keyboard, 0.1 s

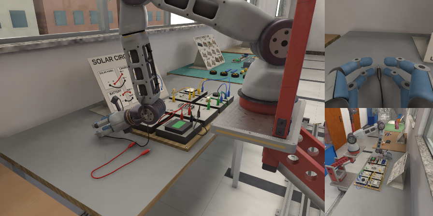R -245 407 822, -83 42 37, 41 0 91, 22, tips 18 -20 130, 18 18 128, -18 18 146, -18 -18 146. Base. Camera 451, 0 37 93, 100 1 0

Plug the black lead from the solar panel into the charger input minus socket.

> f3 j1
